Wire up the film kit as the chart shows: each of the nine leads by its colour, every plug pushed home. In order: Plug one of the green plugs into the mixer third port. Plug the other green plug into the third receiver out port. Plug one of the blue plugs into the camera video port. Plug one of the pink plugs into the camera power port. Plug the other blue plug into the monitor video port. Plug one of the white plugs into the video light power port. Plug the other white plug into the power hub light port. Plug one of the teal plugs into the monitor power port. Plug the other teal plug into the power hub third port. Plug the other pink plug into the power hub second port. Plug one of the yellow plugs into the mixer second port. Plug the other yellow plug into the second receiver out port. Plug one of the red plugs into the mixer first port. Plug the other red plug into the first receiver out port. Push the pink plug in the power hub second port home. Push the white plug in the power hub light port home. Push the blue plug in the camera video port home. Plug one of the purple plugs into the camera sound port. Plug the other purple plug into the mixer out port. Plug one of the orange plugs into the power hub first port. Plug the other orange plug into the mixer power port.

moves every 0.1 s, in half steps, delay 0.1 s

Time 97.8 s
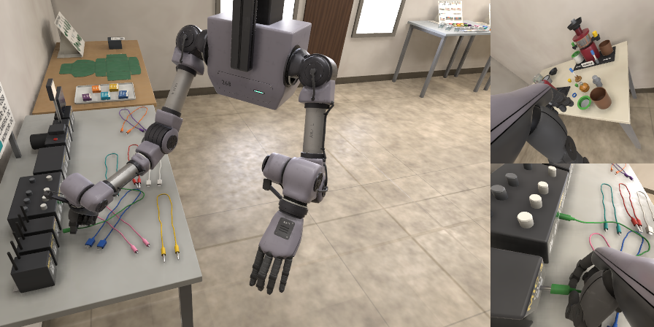C535 R368719452477590462498539592000t514539606i521552610m505545562r488543555l472540551e435656505 L520661378500600500549500587096t515512623i526394624m505394625r484394622l460398603e557663456

R503500501
hold
R503500501500500500500
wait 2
R503500498
R502500496
R501500495
R500498496
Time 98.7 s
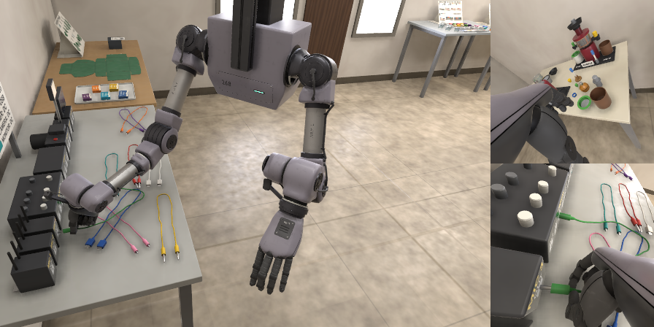C535 R369719451477590462499538592000t514539606i521552609m505545562r488543555l472540551e434656505 L520661378500600500549500587096t515512623i526394624m505394625r484394622l460398603e557663456

R498498497
R496498498
R494496497
R491496496
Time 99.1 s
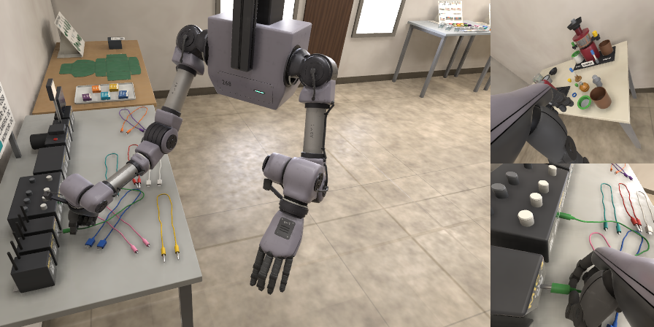C535 R368719451477590462499539592000t514539606i521552609m505545562r488543555l472540551e434655504 L520661378500600500549500587096t515512623i526394624m505394625r484394622l460398603e557663456

hold
hold
R492496498
R491496496
R491498496
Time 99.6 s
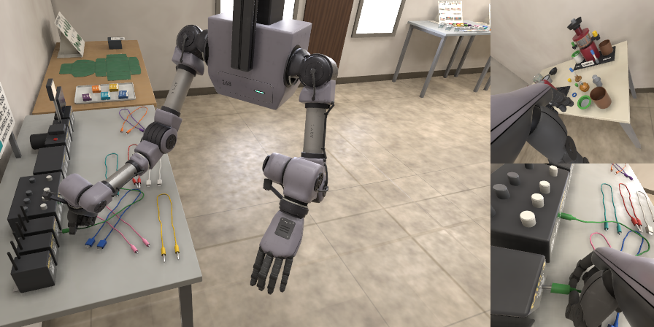C535 R368719451477590462499539592000t514539606i521552609m505545562r488543555l472540551e433655504 L520661378500600500549500587096t515512623i526394624m505394625r484394622l460398603e557663456

R491498496
R489496497
R488496495
R488496495
